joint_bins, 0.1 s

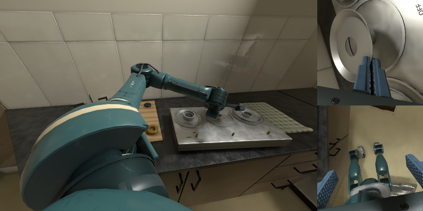R joints 140 21 -98 70 -47 115 -124, 403 -107 479, 0 0 -100, 0 -100 0, 110. L joints 100 59 -107 112 48 -72 -5, 555 313 147, 64 25 -73, -68 -26 -69, 4. Torso joints 408. Base. Head 60 34. Camera 73 77 494, 41 72 -56, 87 -50 0

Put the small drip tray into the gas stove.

128 128 128 128 128 128 128 255 126 127 128 127 127 131 126 0 128 128 128 128 128 128
